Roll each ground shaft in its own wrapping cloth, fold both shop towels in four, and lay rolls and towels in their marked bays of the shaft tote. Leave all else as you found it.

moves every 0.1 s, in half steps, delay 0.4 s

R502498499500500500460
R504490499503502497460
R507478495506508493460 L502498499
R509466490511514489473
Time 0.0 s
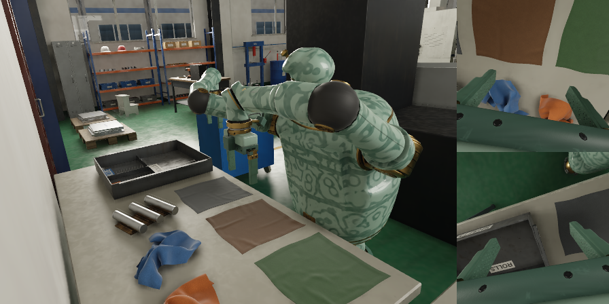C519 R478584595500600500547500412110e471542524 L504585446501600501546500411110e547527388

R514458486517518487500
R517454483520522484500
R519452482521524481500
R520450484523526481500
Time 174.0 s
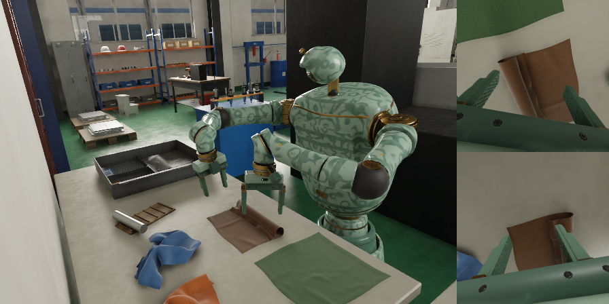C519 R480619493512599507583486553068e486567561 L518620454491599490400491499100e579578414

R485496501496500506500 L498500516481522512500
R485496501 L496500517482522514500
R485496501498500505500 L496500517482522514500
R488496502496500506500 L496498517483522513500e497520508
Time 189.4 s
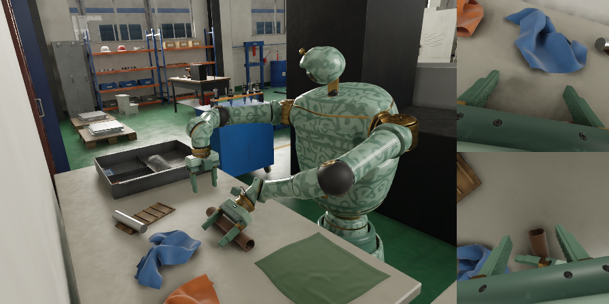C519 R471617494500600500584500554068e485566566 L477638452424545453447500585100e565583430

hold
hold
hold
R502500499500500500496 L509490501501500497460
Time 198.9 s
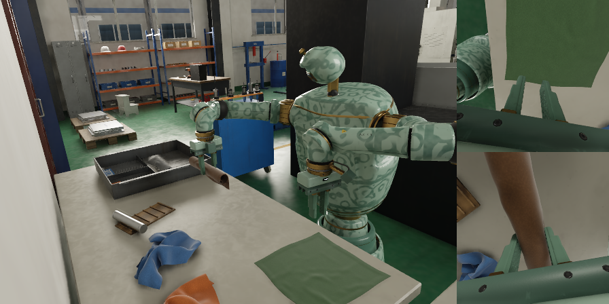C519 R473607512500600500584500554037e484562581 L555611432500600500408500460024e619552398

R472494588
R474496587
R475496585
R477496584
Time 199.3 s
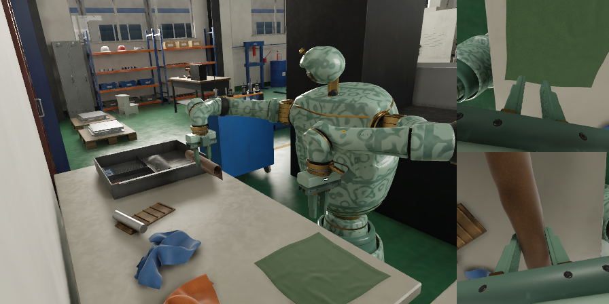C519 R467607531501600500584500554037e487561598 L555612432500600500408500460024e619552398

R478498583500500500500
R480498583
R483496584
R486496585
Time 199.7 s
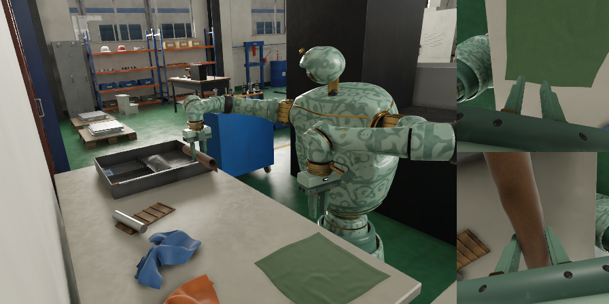C519 R461606549501600500584500554037e492562612 L555612432500600500408500460024e619552398

R486496587
R488496586501498502500
R490496585
R490496585
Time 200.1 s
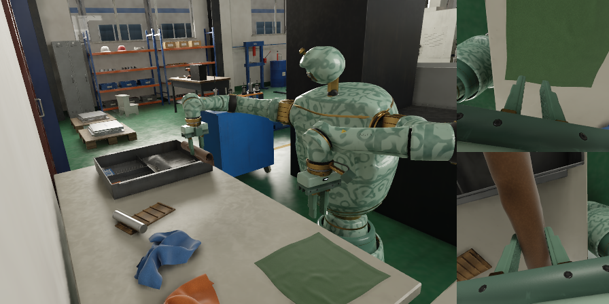C519 R457607567501600499584499554037e499563623 L555612432500600500408500460024e619552398

R493496586502500499500
R495496588
R495498588
R497496587500498500500
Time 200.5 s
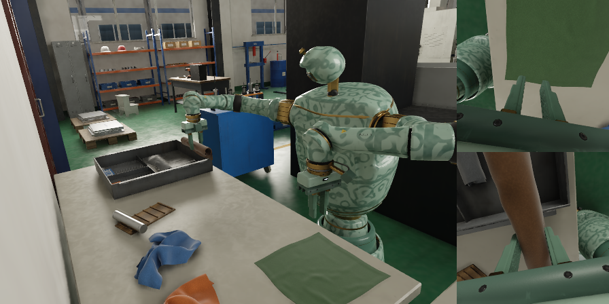C519 R454607585500600499584500555037e507565632 L555611432500600500408500460024e619552398

R497496587
R499496586
R499496586
R500496577
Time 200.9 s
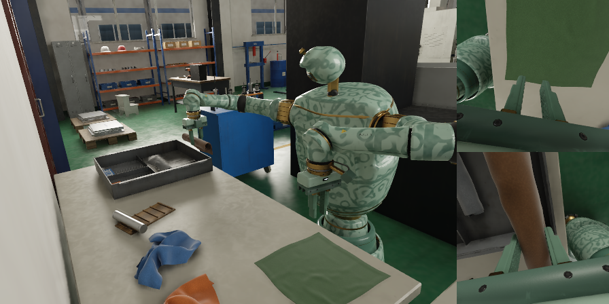C519 R453607603501600500584499555037e513567638 L555611432500600500408500460024e619552399

R499496565
R500496549503498501500e509508507
R501496536e506506504 Le499494503
R500496517e503504503
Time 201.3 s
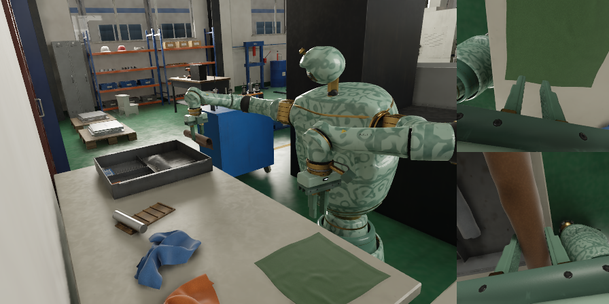C519 R453606621501600499583500556037e519568642 L555611432500600500408500460024e619552399

R500496506e501500502
hold
hold
hold
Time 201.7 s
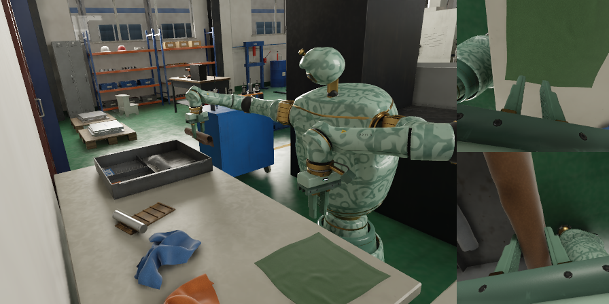C519 R452606631501600500583499556037e521569644 L555611432500600499408500460024e619552398

hold
B502500500
B503499500
B505499500
B506499500
B508498500
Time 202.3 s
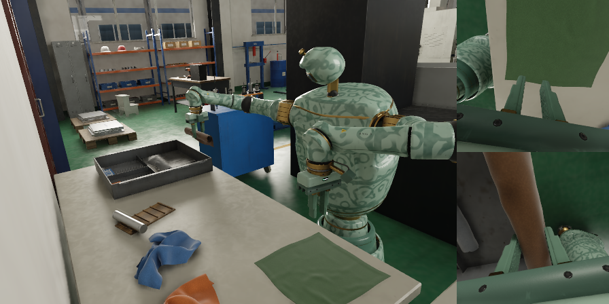C519 R452606631501600500583499556037e521569644 L555611433500600499408500460024e619552399

B509498500
B509498500
B510498500
B510498500
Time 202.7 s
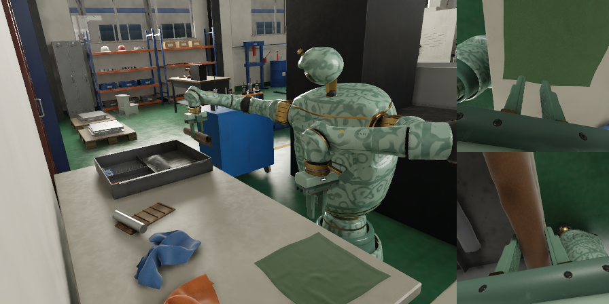C519 R451607630501600500583499556037e520569643 L553611432500600499408500460024e618552398

B510498499
B510497499
B510497500
B509498500
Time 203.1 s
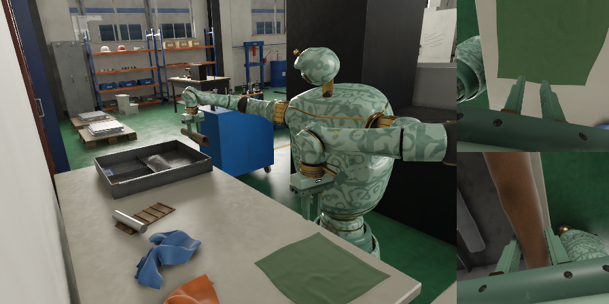C519 R447606629501600500583499556037e516569642 L549611430500600499408500460024e614552397

B508499500
B506499500
B505499500
hold
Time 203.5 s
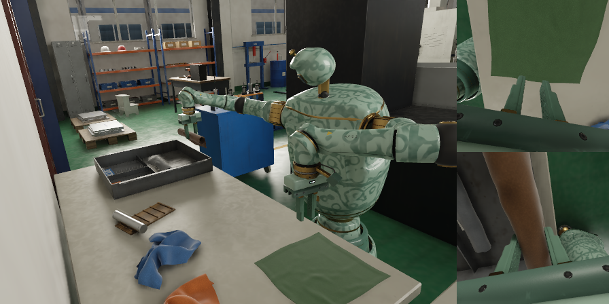C519 R443607628501600500583499556037e512569640 L545611429500600499408500460024e609552395

B502499500
hold
B502500500
B503500500
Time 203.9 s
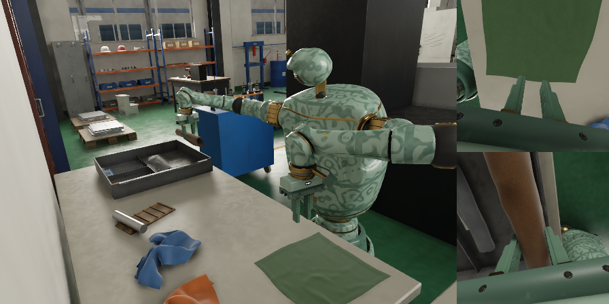C519 R440606627501600500583499556037e509569639 L542611428500600499408500460024e607552394

B505499500
B506498500
B508498500
B509498500
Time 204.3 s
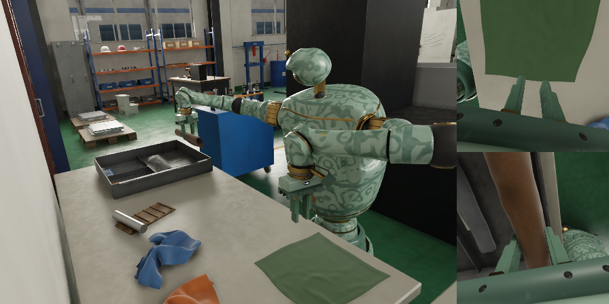C519 R440607627501600500583499556037e509569639 L542611428500600499408500460024e606552394

B509498500
B510498500
B511498499
B510498499
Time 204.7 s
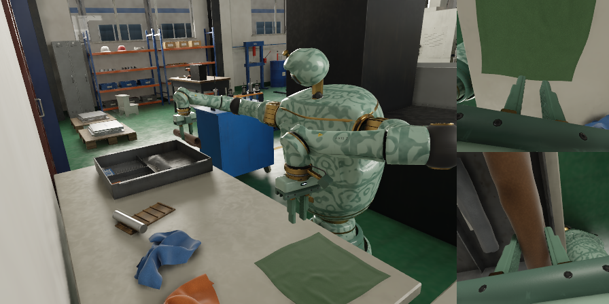C519 R437607626501600500583499556037e506569638 L539611427500600499408500460024e604552393

B510498500
B509498500
B508498500
B508498500
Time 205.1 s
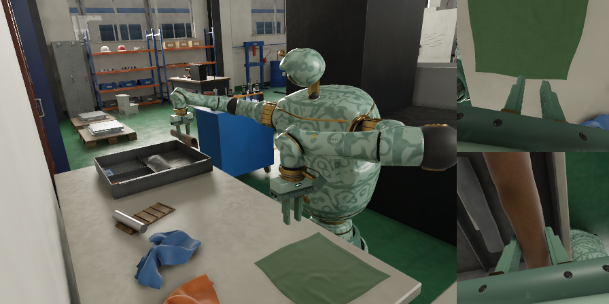C519 R433606624501600500583499556037e502569637 L535611426500600499408500460024e600552392

B507498500
B505499500
hold
hold
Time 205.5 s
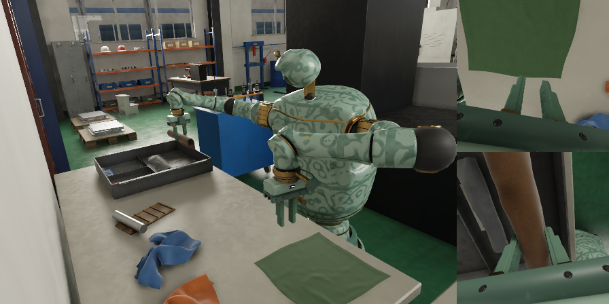C519 R429607623501600500583499556037e499569636 L531612424500600499408500460024e596552390

B501500500
B502499500
B504499500
B505499500
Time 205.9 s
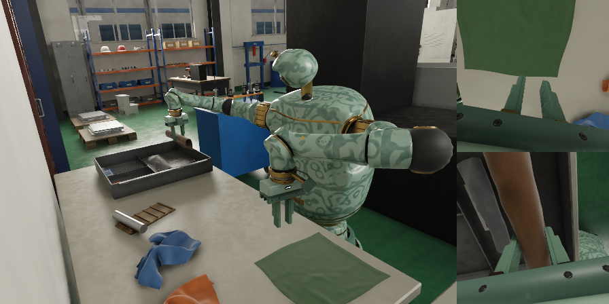C519 R427607622501600500583499556037e497569635 L529612423501600499408500460024e594552389

B507499500
B508498500
B509498499
B509498499
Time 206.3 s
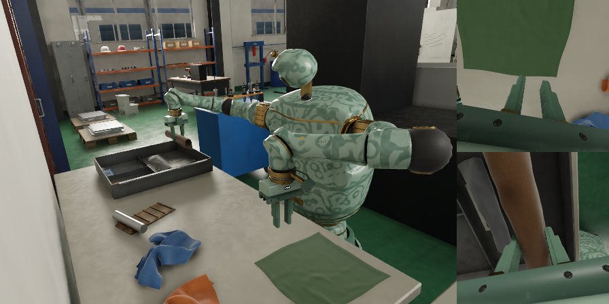C519 R427607622501600500583499556037e496569634 L528611423500600499408500460024e593552389

B510498500
B510497500
B510497500
B510498500
